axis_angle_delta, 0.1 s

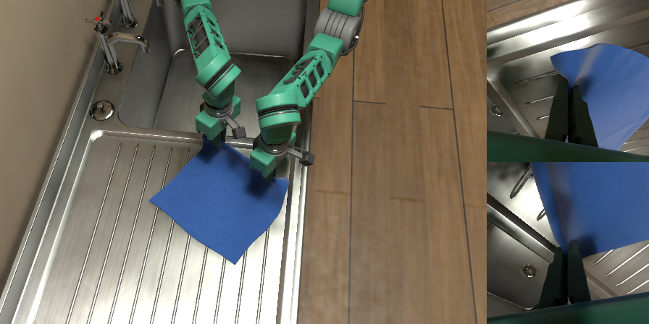R 423 55 41, 8 -2 -100, 96 -26 9, 4. L 466 206 41, 9 -3 -100, 96 -25 9, 4. Base. Camera 1040 411 1113, -47 -22 -85, -39 92 -2

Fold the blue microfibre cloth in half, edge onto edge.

right position: 1.8 -0.5 1.3; gripper: 0.0
left position: 1.8 -0.5 1.3; gripper: 0.0
base: 0.0 0.0 0.0
